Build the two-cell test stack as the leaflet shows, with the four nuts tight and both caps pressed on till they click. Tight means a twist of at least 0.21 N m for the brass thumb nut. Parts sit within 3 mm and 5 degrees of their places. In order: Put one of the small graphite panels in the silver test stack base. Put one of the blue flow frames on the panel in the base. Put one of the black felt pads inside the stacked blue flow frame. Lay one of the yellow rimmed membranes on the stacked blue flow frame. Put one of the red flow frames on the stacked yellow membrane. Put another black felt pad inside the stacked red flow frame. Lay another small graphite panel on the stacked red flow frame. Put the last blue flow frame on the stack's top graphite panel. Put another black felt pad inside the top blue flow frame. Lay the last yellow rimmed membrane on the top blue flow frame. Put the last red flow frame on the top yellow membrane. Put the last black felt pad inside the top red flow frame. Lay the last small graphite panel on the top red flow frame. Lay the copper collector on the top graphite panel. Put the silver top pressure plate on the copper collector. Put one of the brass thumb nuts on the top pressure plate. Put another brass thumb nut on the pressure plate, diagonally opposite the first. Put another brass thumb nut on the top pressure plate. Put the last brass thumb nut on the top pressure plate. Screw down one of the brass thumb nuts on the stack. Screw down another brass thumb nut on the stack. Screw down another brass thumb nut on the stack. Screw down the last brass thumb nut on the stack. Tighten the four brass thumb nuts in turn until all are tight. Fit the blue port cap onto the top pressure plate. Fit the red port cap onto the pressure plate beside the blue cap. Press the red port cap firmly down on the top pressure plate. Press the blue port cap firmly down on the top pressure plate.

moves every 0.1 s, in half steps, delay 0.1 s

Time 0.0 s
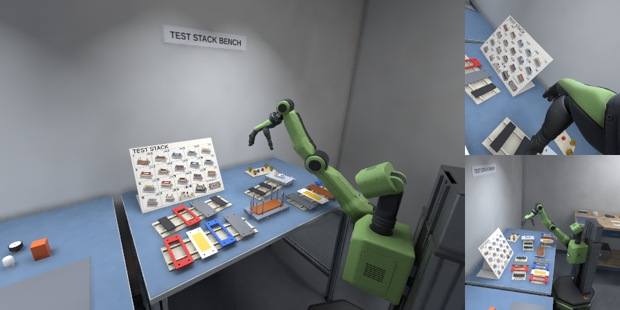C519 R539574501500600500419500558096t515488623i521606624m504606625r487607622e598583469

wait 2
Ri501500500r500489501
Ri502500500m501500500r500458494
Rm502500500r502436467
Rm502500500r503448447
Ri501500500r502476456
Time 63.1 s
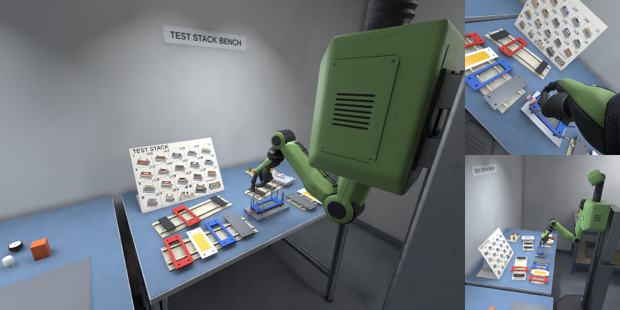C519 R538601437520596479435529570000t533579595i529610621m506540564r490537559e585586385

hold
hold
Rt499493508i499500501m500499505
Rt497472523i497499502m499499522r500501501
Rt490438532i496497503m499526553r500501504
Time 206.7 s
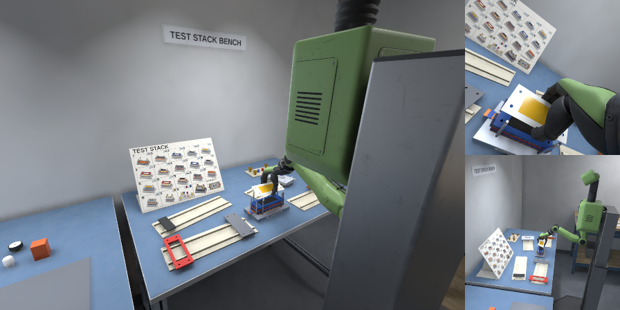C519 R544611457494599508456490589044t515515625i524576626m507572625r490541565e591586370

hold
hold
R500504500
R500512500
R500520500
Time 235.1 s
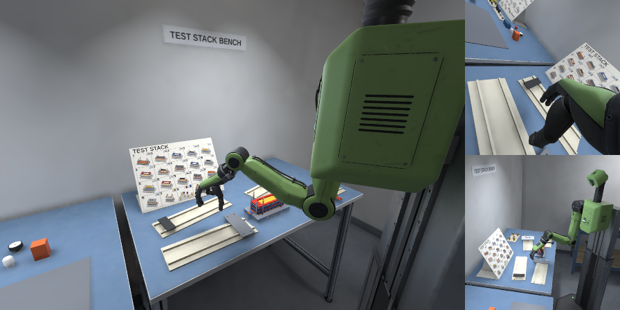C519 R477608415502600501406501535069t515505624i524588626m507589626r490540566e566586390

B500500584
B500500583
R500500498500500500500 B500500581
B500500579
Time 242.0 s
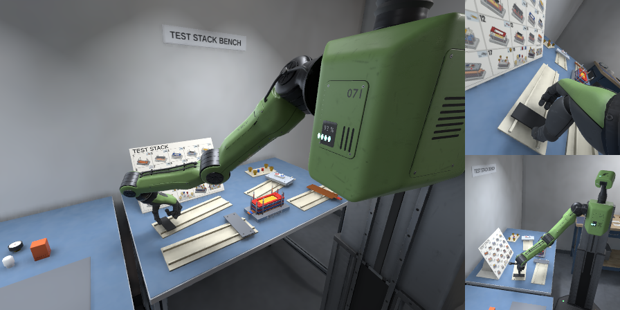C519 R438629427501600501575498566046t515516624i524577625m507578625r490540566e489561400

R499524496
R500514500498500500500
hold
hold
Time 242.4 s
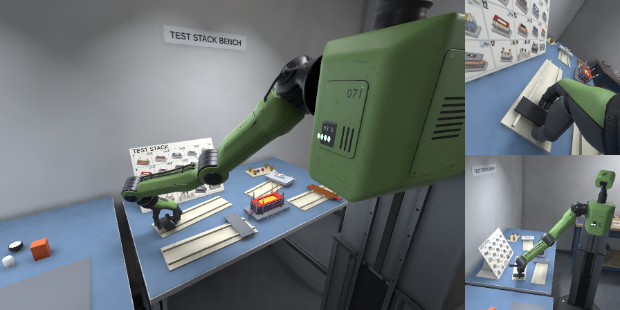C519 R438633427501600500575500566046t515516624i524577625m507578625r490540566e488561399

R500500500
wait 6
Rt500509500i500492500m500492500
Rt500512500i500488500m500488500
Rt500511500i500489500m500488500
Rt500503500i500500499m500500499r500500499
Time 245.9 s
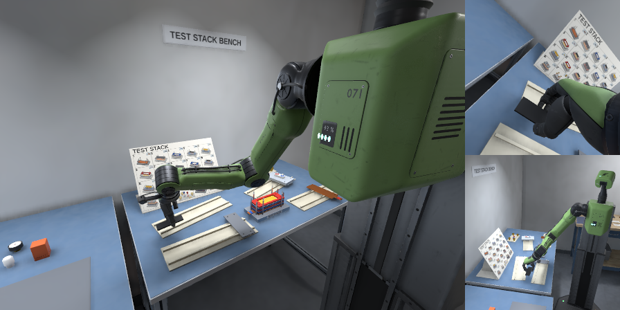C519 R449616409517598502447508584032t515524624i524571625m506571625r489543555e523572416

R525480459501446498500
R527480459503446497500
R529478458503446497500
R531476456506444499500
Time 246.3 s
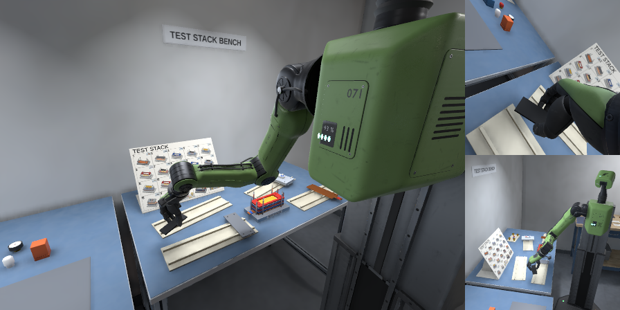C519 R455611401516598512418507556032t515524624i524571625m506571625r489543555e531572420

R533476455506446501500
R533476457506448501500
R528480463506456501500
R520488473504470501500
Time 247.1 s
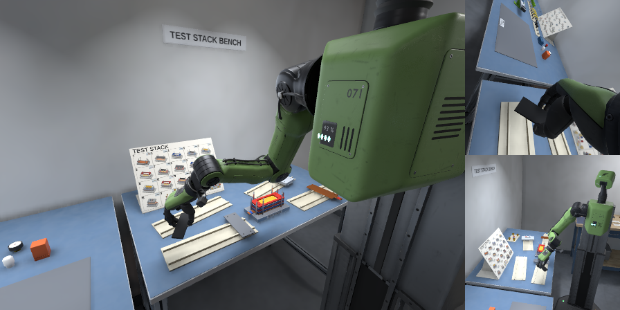C519 R463605391507597523401504514032t515524624i524571625m506571625r489543555e541571422

hold
B500500497
B500500490
B500500480
B500500469
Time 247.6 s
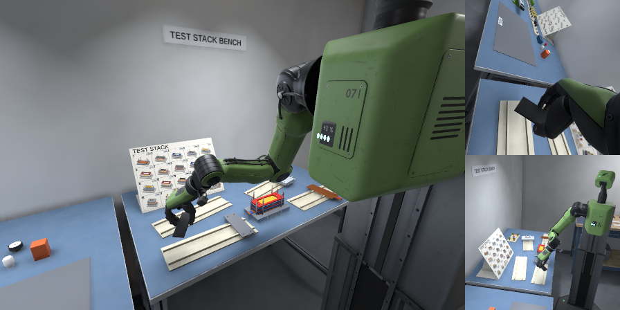C519 R464605394508597523401504516032t515524624i524571625m506571625r489543555e543571423

B500500459
R502500501 B500500451
B500500443
B500500435
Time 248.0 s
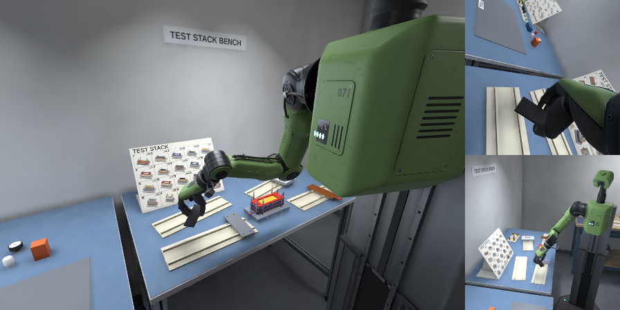C519 R473605409511597522405504530032t515524624i524571625m506571625r489543555e556570427

B500500429
B500500425
B500500422
R500500500 B500500421
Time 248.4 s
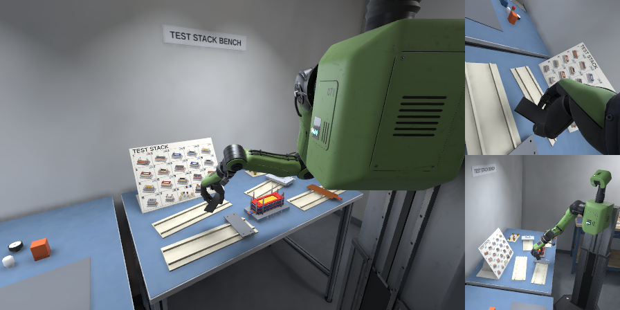C519 R492605429515597519414504551032t515524624i524571625m506571625r489543555e576570428

B500500421
B500500421
B500500423
Ri498494499 B500500427
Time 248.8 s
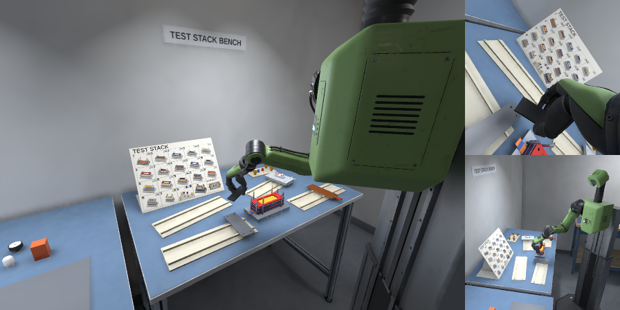C519 R516605446519597514428504570032t515524624i524571625m506571625r489543555e597570425

B500500433
B500500439
Rm501496500 B500500447
B500500455
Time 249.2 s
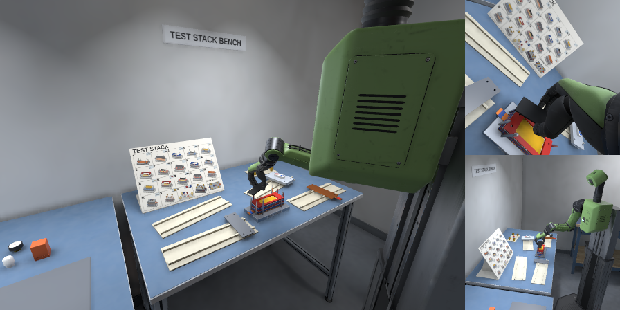C519 R537605455522597511443504582032t515524624i523571625m506571625r489543555e613570419

B500500465
B500500474
R498500500 B500500485
hold
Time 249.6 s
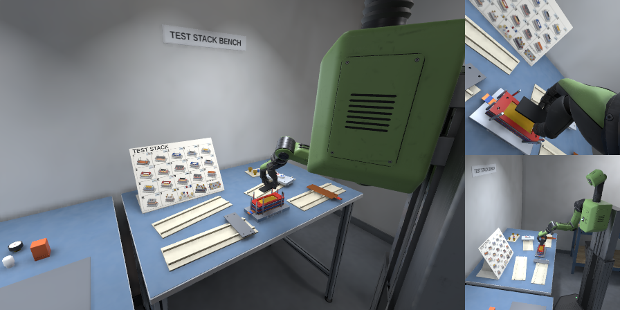C519 R546605457522597509450504586032t515524624i523571625m507571626r489543555e619570415

hold
R494514499498496500500 B500500500
R491528498496494501500
R493542497496496501500
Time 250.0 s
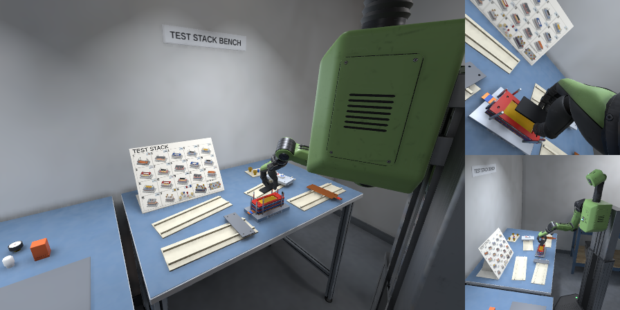C519 R545608457522597508448505585032t515524624i523571625m507571626r489543555e619572413

R498548500494498501500
R500538500
R500524500499500502500
R500516500499500502500t500511498i500494499m499495498
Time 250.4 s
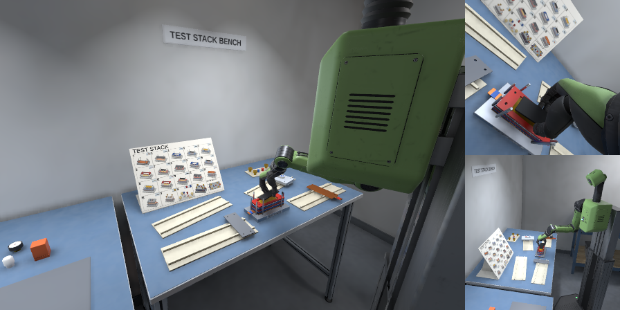C519 R545616457521598505447507584032t515524624i523571625m507571626r489543555e618573410

R500512500
R500510500
R498508500
R497506503
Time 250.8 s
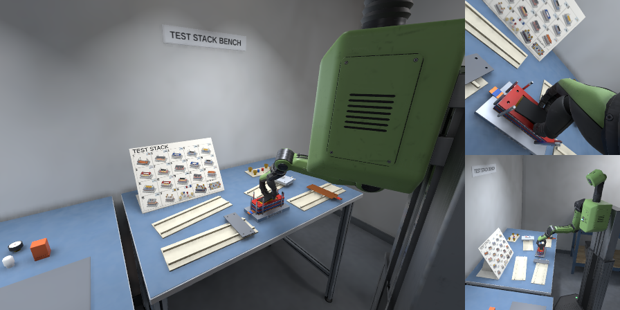C519 R545619457521598505447507584032t515524624i523571625m506571625r489543555e618573409

R495502505
R495502503
R494502499498500500500
hold
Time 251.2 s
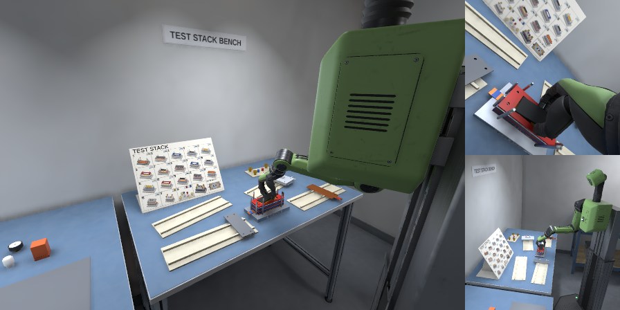C519 R544619458520598504447507584032t514523624i523570625m506571625r489543555e617574409

R500502498
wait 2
Rt501509498i500496499m500497499
Rt500503500i500499500m500499500
Rt500499500i500501500m500501500
Rt500498500i500502500m500502500
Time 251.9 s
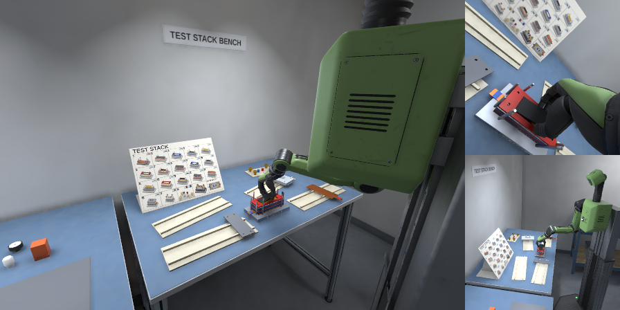C519 R544619458520598504447507584033t514522625i523570625m506571626r489543555e617574409

Rt500497500i500504500m500504500
Rt500496500i500505500m500505500
Rt501488500i500515500m500511500r500498505
R500502500t501485500i501522500m500514500r501499505
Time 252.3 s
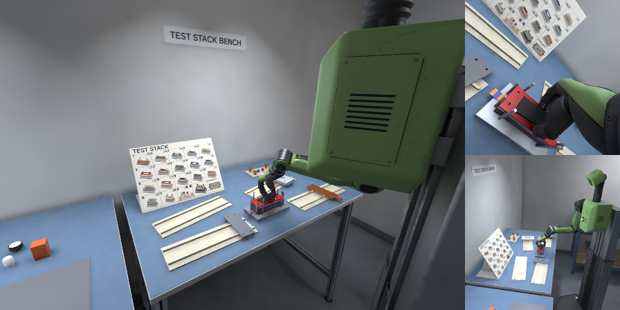C519 R544619457520598504447507584041t514519625i523572625m506576626r489543555e617574409

Ri501523499r501499505
Ri501509500r500499506
Rt500498500i500498501r500499505
Ri500494501r500499504
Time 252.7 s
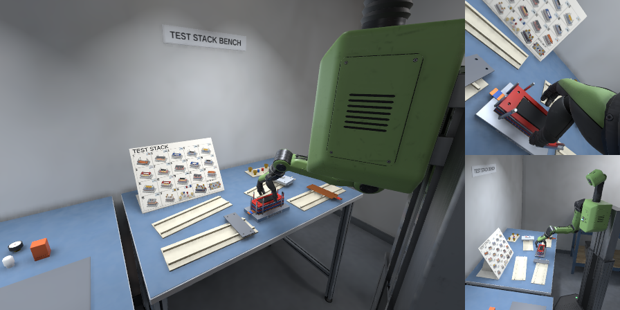C519 R544619458520598504447508584071t515505625i524594625m506588626r490541563e617574409

R500498500r500500502
R500492500500500500500
R503482497502500501500
R516476490506500509500
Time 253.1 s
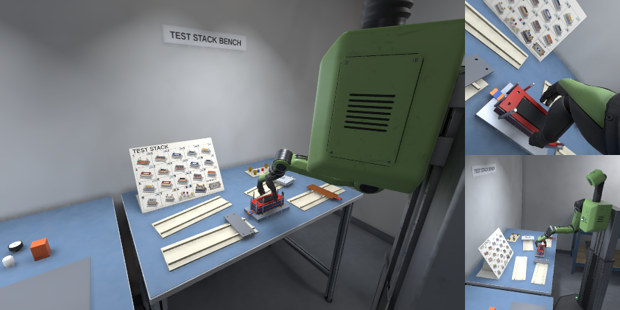C519 R544618457520598505447507584069t515505625i524589626m506588626r490540566e618573410

R529474485507500519500
R535474482506500523500
R535478482501500522500
R529482483496500519500
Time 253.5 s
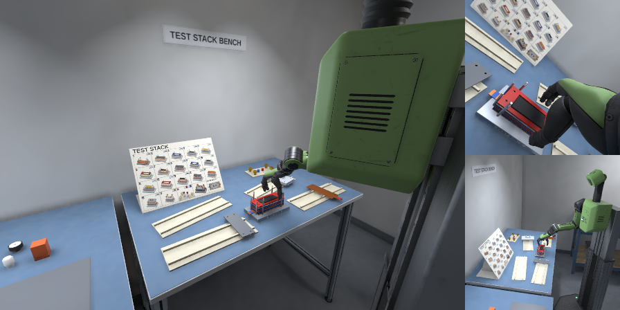C519 R550612454507599509447496585069t515505625i524589626m506588626r490540566e634560415

R523484484495498514500
R520488487494498508500
R514492490495498505500
hold
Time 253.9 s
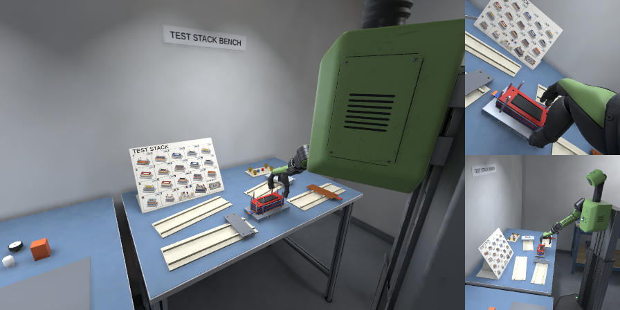C519 R554609452498600505446494584069t515505625i524589626m506588626r490540566e642545425

hold
R501500498
hold
R502500500t500502500i500497500m500496500
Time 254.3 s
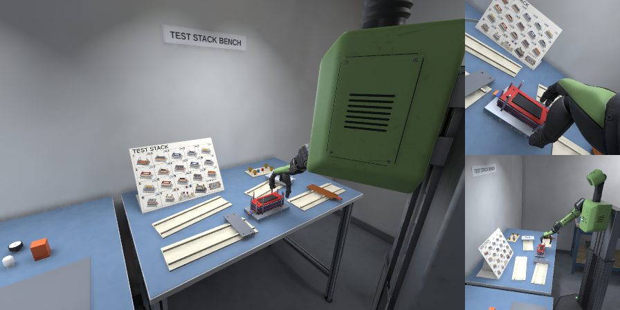C519 R555609451497600504446495584069t515505625i524589626m506588626r490540566e642544425

R509498504500504498500t500509500i500496500m500495500
R519496510500508498500i500496500m500495500
R533496519497512497500t500503500i500496500m500495500
R540500523497514495500t500503500i500496500m500496500
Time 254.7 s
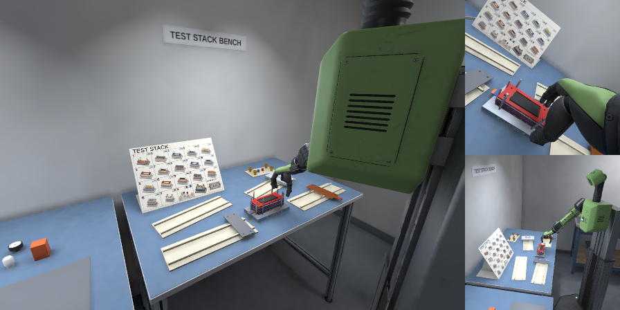C519 R558608452498600504449496586057t515512625i524585626m506584626r490540566e642536432

R535502518497512495500i500496500
R525502511499510496500t500503500i500499500
R514500505500506498500t500501500i500498500
Rt500503500i500498500m500497500
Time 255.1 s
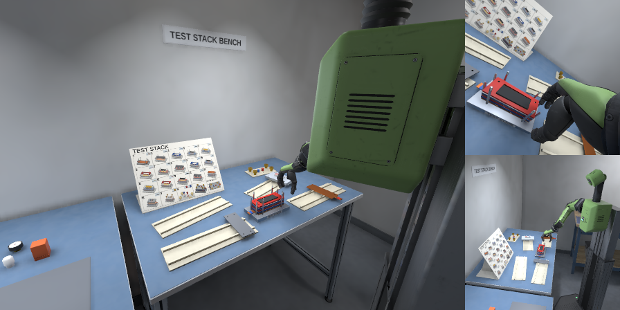C519 R564609456502600502457499590052t515514625i524581626m506580626r490540566e640526440

Rt500500499i500499500m500499500
hold
Rt500499500m500501500 B500500501
B500500511
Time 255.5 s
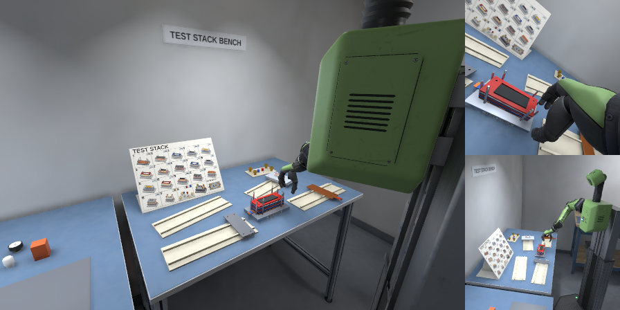C519 R564609456502600501457500590050t515514624i524580626m506579626r490540566e640525440

B500500528
R498500499 B500500545
B500500555
B500500556
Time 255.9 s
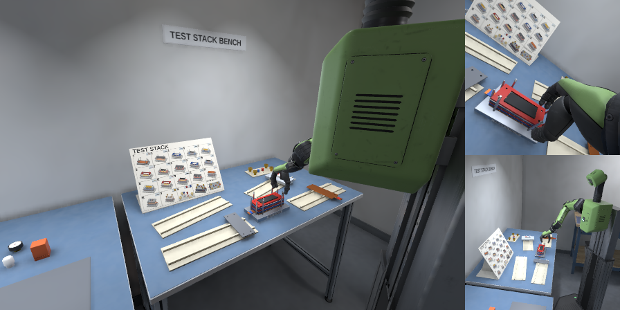C519 R551609454502600502447499585051t515514625i524580626m506579626r490540566e628526447

B500500547
B500500530
hold
hold
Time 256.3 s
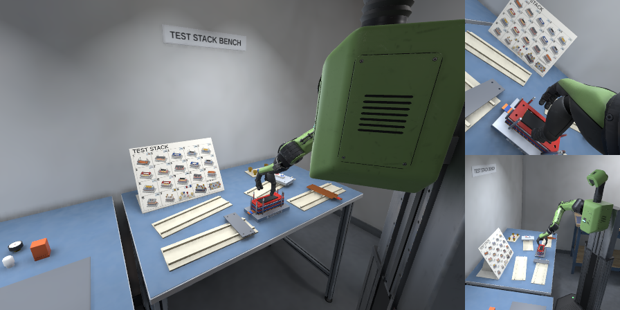C519 R539609451502600502439500579051t515514625i524580626m506579626r490540566e617526452

hold
hold
hold
R503498505500502500500
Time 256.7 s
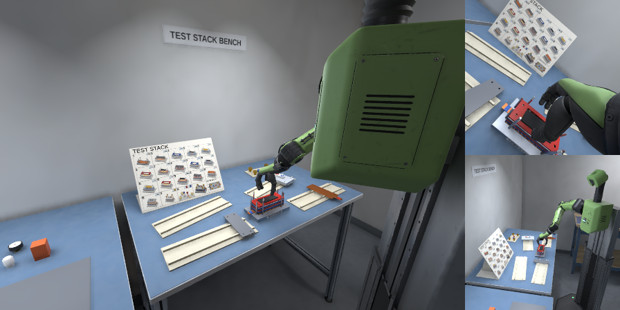C519 R540609452502600502439499579051t515514625i524580626m506579626r490540566e617526452

R509496510500506498500
R512496518500510498500
R515496521500512498500
R512498518500510498500
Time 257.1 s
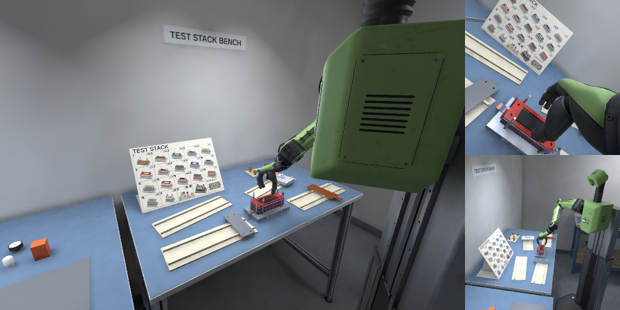C519 R542608455503600501444500583051t515514625i524580626m506579626r490540566e610517459

R506498509500506498500
R505498503500504498500
hold
hold
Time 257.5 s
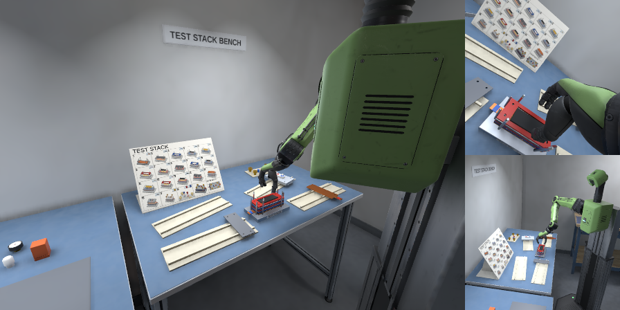C519 R543608456504600501447501585051t515514625i524580626m506579626r490540566e604511462

hold
R500504500500500500500
R500510500499500502500
R502516500497500503500
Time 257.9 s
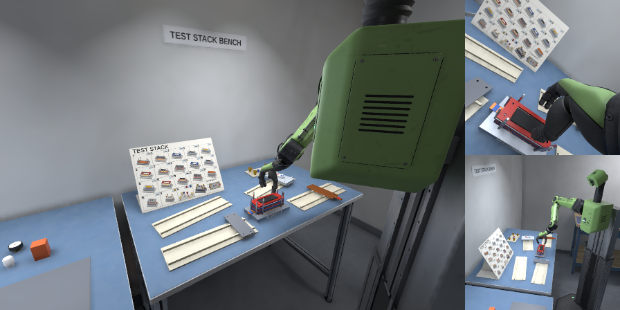C519 R543609457503600500447501585051t515514625i524580626m506579626r490540566e608514460

R502520500497500503500
R500520500499500504500
R500520500
R500520500
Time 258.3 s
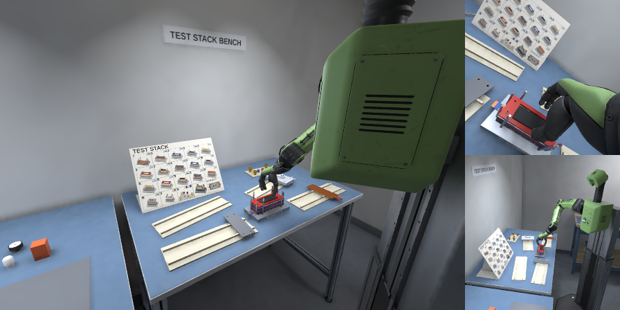C519 R544613457501600499447501585051t515514625i524580626m506579626r490540566e617523453

R498518499
R498516500
R498516500
R498514500
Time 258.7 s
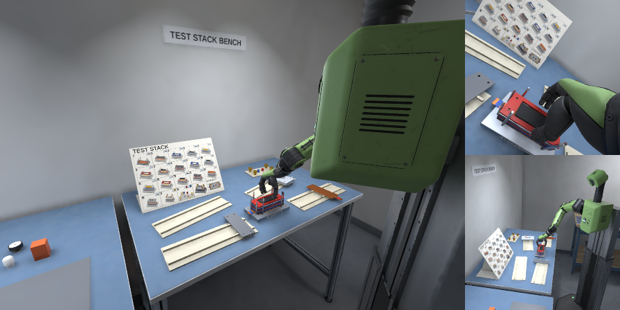C519 R544617456500600499447501585051t515514625i524580626m506579626r490540566e621532446

R498512500
R498508499
R498508499
R500506500
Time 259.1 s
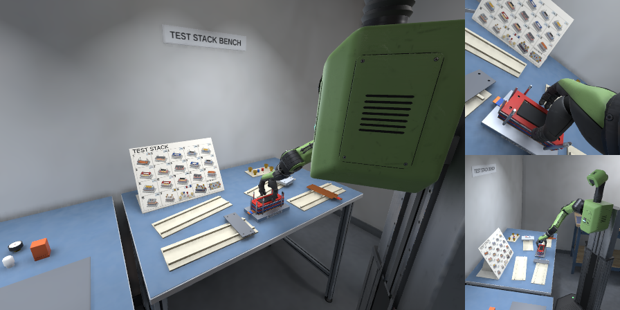C519 R543619456500600499447501585051t515514625i524580626m506579626r490540566e623536443

R500504500
hold
hold
Rt500504500i500496500m500496500
Rt500505500i500489500m500495500
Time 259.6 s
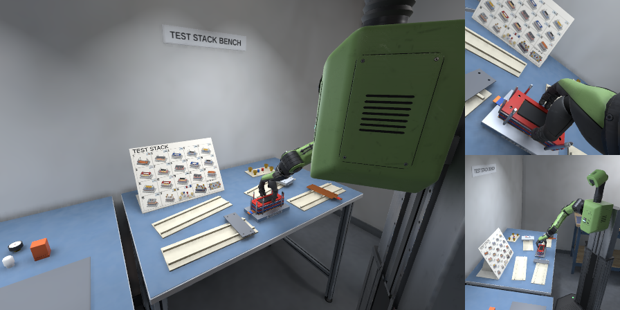C519 R543620456500600499447501585050t515514625i524580626m506579625r490540566e623537442

Rt500505500i500493500m500495500
Rt500505500i500500499m500495500
Rt500504500i500501499m500495500
Rt500504500
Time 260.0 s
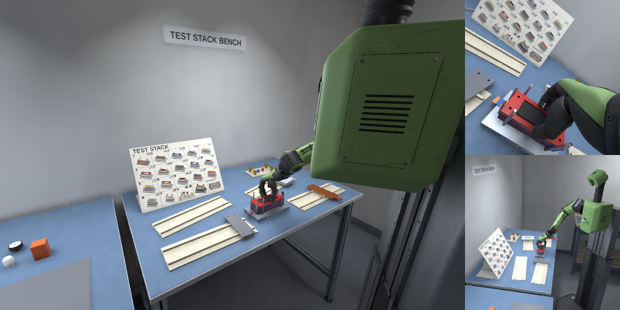C519 R543620457500600499447501585039t515520625i524576625m506573625r490540566e623537442

Rt500502499i500498500m500499499
Rt500505499i500495500m500498499r500500498
Rr500500497
hold
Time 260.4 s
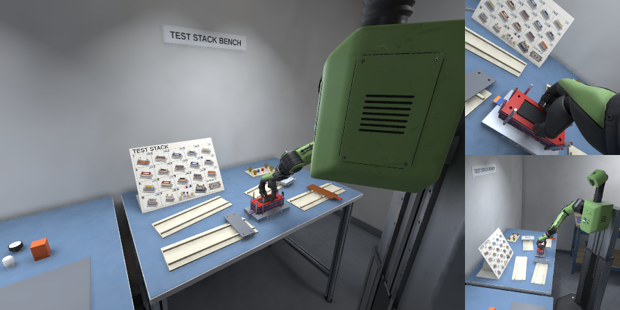C519 R543620456500600499447501585032t515525624i524573625m506570624r490540565e623537442

Rt500503500i500497500m500499500r500500497
Rm500498500r500500497
Rt500502500i500498500
Rt500496501m500501501r500500505
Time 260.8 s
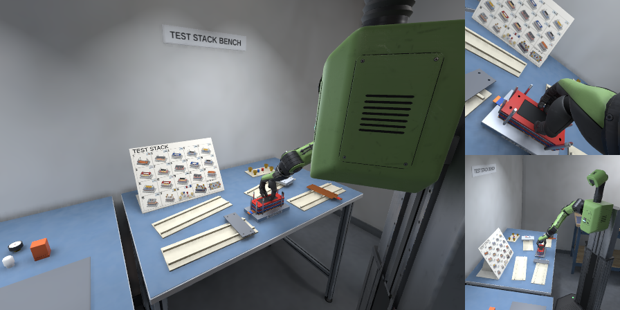C519 R543620456500600499447501585026t515528624i524570625m506568624r490540561e623537442

hold
R500500500
Rt500498500
R499500502t500498500
hold
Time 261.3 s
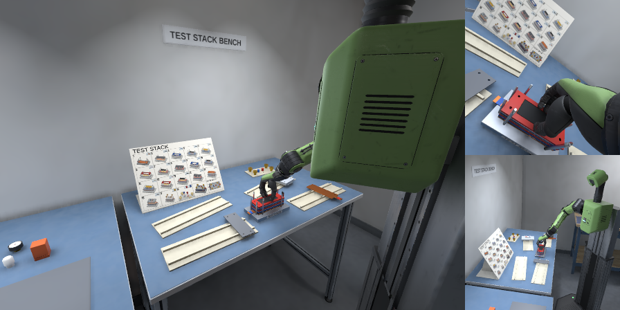C519 R543620456500600499447501585029t515525624i524569625m506569625r490540566e623537442

hold
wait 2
R498500500500500500500
R500500500t500501500
hold
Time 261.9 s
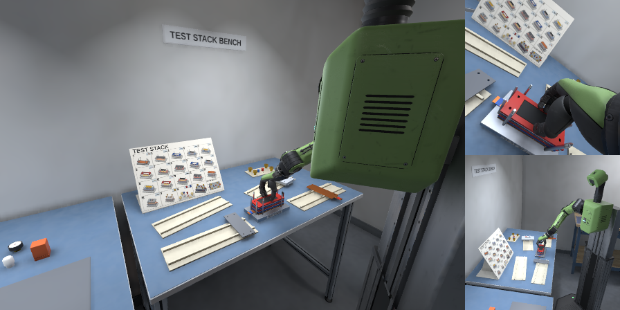C519 R543620457500600499447501585031t515524624i524569625m506569625r490540566e623537442

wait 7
R500500498
hold
hold
Rt500499500
hold
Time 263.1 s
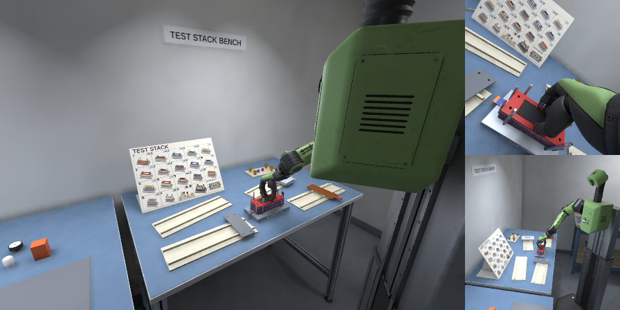C519 R543620457500600499447501585030t515524624i524569625m506569625r490540566e623537442

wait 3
Rt500499500i500501500m500501500
Rt500490500i500510500m500511500
Rt500482500i500518500m500518500
Rt500480500i500517501m500521500
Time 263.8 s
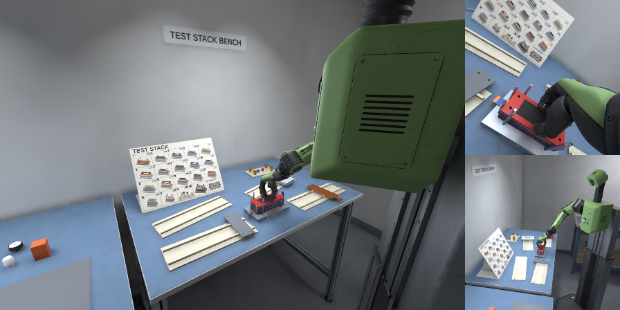C519 R543620457500600499447501585040t515519625i524574625m506574625r490540566e623537442

Rt500488500i500510500m500517499
Rt500496500i500504500m500505500
Rm500499500
R500496500m500496501
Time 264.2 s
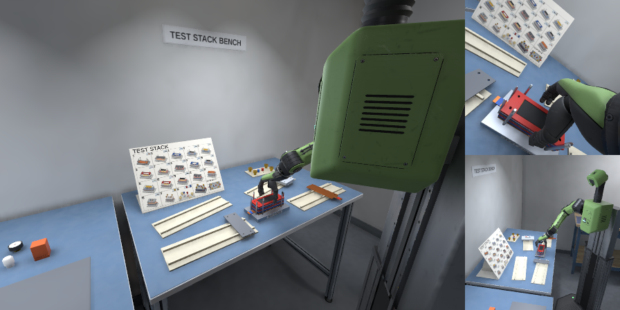C519 R543620457500600499447501585071t515504625i524588625m506592625r490540566e623537442

R500488500
R511478493501500496500
R527468485502500489500
R540462478501506485500
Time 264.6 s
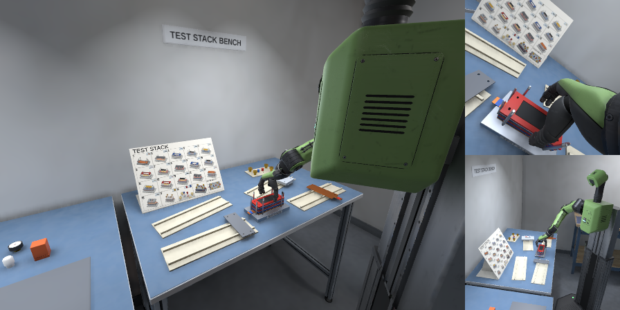C519 R545616456503600500447502585069t515505625i524589625m506589626r490540566e620528449

R547462472505514485500
R540472476505516488500
R527484485503516495500
R515494494500512500500
